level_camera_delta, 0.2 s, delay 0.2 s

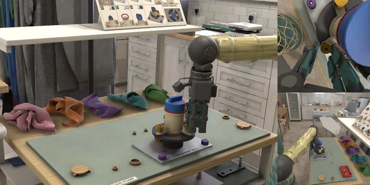R 193 427 1063, 0 100 0, -1 0 100, 32. Camera 533, 1 30 95, 100 -3 0

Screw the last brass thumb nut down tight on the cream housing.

R499500506500464499499
